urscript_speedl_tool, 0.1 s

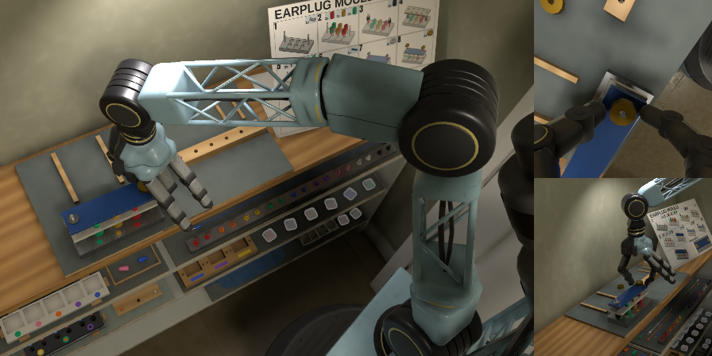R -117 998 550, 0 100 0, 84 0 -55, 36, tips 0 -31 176, 30 125 157, 0 29 178, -30 123 159. Camera 1108, 11 86 50, 99 -12 0

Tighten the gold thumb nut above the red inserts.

speedl(in_tool([0.000, 0.000, 0.000, 0.00, 0.00, 0.00]), a=5)
rq_move(194)
set_thumb([0.000, 0.000, 0.000])
set_index([0.000, 0.000, 0.000])
set_middle([0.000, 0.000, 0.000])
set_ring([0.000, 0.000, 0.000])
